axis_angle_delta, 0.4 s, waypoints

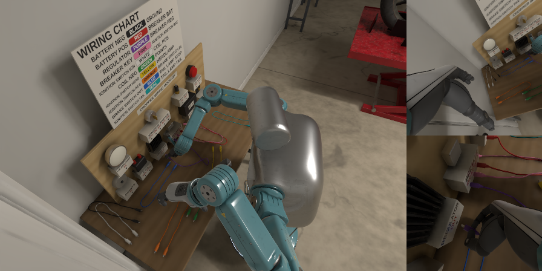R 601 -50 853, 69 34 -64, -23 -73 -64, 2, tips 19 33 108, 19 54 110, 7 45 63. L 329 341 1283, 0 0 -100, -100 0 0, 96, tips 15 12 123, 21 -106 124, 4 -106 125. Base. Camera 171 576 1927, 20 -59 -78, -97 -25 -6

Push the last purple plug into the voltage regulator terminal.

right position: 0.0 -0.1 0.0; rotation: 0.31 -0.70 -0.64 0.2; gripper: 0.0; thumb: 0.0 0.3 -0.3; index: 0.1 -0.8 -0.5; middle: 0.0 0.0 0.1
left position: 0.0 0.0 0.0
base: 0.0 0.0 0.0
